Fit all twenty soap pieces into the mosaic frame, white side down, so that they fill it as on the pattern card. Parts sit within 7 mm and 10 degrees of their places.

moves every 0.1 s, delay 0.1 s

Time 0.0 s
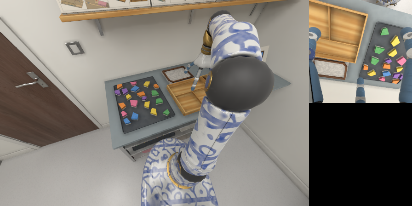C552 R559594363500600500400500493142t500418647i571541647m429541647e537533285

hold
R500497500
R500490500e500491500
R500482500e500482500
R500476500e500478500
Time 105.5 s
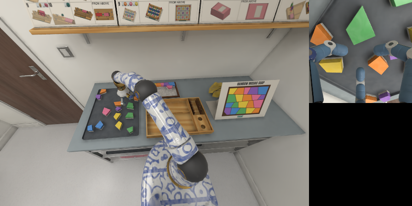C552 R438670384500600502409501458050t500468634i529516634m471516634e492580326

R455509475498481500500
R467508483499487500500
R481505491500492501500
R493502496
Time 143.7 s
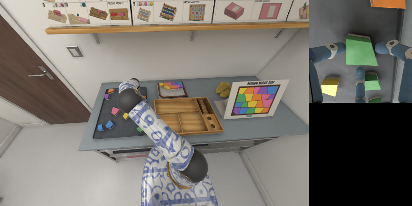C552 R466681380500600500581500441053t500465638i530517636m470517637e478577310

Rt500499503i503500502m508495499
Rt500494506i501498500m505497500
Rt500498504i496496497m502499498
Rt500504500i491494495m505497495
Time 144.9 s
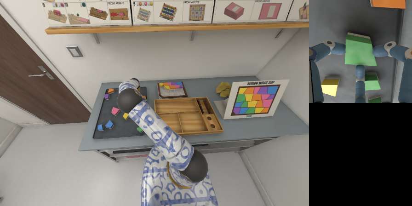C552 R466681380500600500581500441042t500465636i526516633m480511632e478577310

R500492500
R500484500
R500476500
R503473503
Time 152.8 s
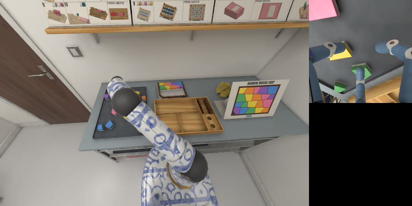C552 R443668368501600503588497547058t500462639i532519639m468518639e477570303

R446502457498485501500e483509480
R446503457498485501500
R446505458499485500500
R449506460499485500500
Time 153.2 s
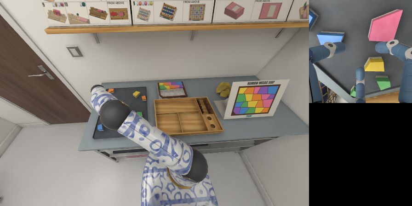C552 R419669349501600501575498566058t500462639i532519639m468518639e470573293

R454508464499486501500
R462508470499489501500
R473507478499493501500
R483505487499495501500
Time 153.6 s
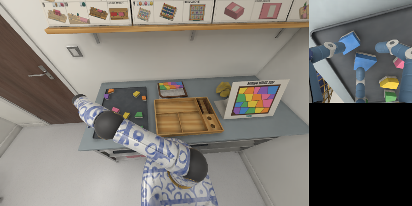C552 R401672334501600501562499579058t500462639i532519639m468518639e463583288

R493503495
R499501499500500501500
hold
hold
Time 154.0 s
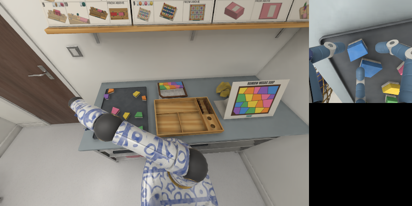C552 R398673332500600500559500580058t500462639i532519639m468518639e461586288

R500507501500497500500t500504496i496498494m503498495
R499514500500494500500t500505497i499499500m502499500
R500517500t500504499i495497499m505497499
R500515500t500501499i499499498m501500498
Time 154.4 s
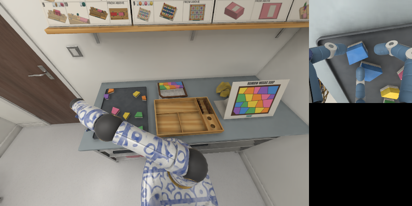C552 R398677332500600500555500583053t500466636i530518637m470517637e461587288

R500509500t500501500i498499499m501500499
Rt500502500i496497497m504498497
Rt500506498i491495495m509495496
Rt500506497i491494494m509495495
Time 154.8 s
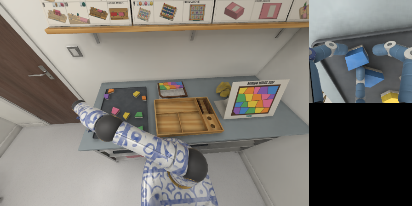C552 R398680332500600500555500583045t500468637i526515635m474515635e460589289

Rt500498498i503502499m503498499
Rt500499499i501501501
Rt500496500i497499502
Ri496498500
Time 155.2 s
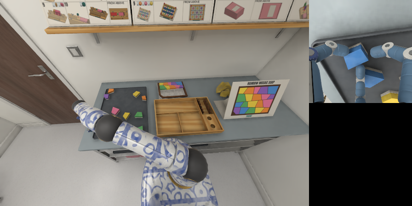C552 R398680332500600500555500583038t500470634i523514632m479512632e460589289

Ri496497500
Rt500501499i499499499m502499499
Rt500505497i496497497m506497497
Rt500505499i498499500m504498500
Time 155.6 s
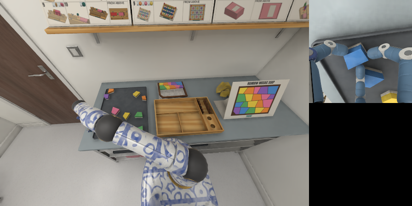C552 R398680332500600500555500583035t500468634i519511632m479512632e460589289

Rt500509500
Rt500499500i499500500m501498499
Rt500501498i496498497m505495496
Rt500503496i493496495m509492493
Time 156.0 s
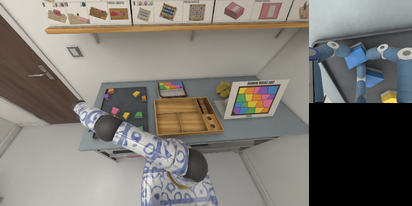C552 R398680332500600500555500583031t500471634i517510632m482512633e460589289

Rm507494495
Ri496498498m505495497
Rt500504498i499499500m503496498
R501498500m502495498
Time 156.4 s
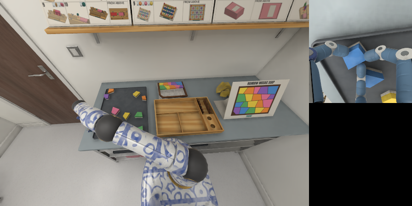C552 R398680332500600500555500583028t500470633i514508629m484511631e460589289

R501493500
R500486500
R500477500
R502473502500499500500
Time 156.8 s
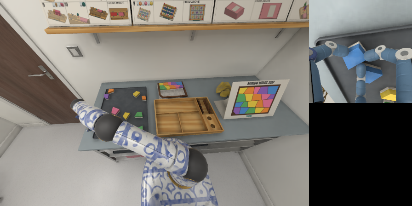C552 R398676332500600500555500583028t500470633i514508630m483511631e461587288

R508476507500497500500
R518483514500495500500
R529490522500492500500m502494498
R540495529500490499500
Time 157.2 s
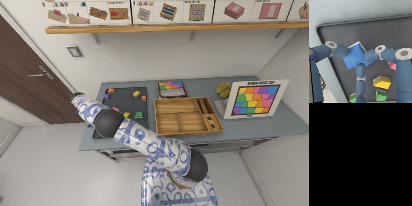C552 R403667336499600500550500586028t500470633i514508630m483511631e464580289

R549497536500487499500t500506497i497499498m503493496
R554498539500486500500i497498498m504492496
R556498539500485500500i497498498m505492495e522482520
R556498540500485499500e522487521
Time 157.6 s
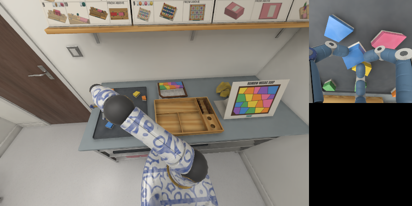C552 R424666352499600500533500595028t500469633i513507629m482510632e473570296

R556499541500485499500t500507496e523490524
R557501542500486499500
R556503542500486499500
R555502541500485500500
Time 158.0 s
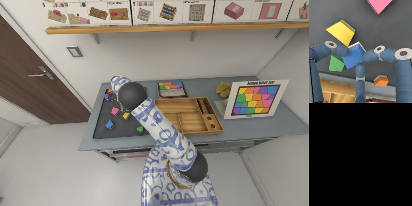C552 R448667370500600500511500599028t500469633i512507629m482510632e483566306

R554501540500485500500
R553499540500485500500
R553499540500485499500
R553500539500485499500
